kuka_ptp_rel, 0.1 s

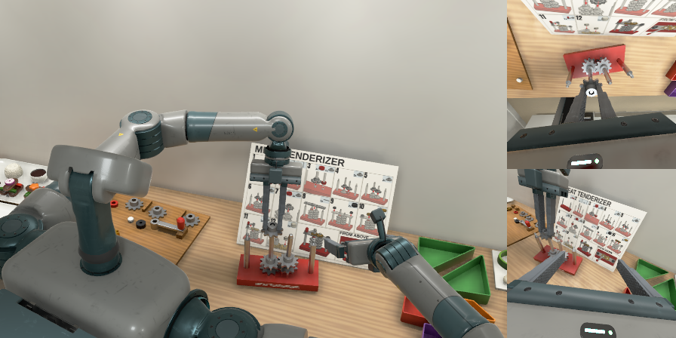R joints 97 77 -100 128 -111 31 -156, 608 -274 228, 65 53 -54, 63 -78 0, 128. L joints 94 9 -89 71 -67 94 -93, 608 -49 185, -31 -14 -94, 40 -92 0, 25. Torso joints 728. Base. Camera -460 -565 1169, 73 39 -57, 49 -87 2

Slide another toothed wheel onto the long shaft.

L: PTP_REL {A1 -0.20, A2 0.01, A3 -0.08, A4 0.04, A5 -0.15, A6 -0.17, A7 -0.04}
L: GRIP(0.0)
